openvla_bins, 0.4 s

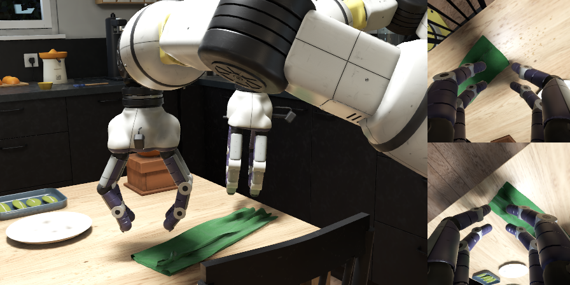R 74 103 1365, -8 97 21, 0 21 -98, 38, tips 29 -32 235, 29 31 234, -29 32 235, -29 -32 235. L -139 158 1146, 2 99 17, -100 3 -1, 65, tips 29 45 234, 29 -46 234, -29 -46 234, -29 46 234. Camera 1232, -2 -98 -21

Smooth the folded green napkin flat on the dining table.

120 145 135 128 119 125 48 128 128 128 128 128 128 128 128 128 128 128 128 126 144 137 148 128 128 51 128 121 128 128 135 128 128 134 128 128 122 128
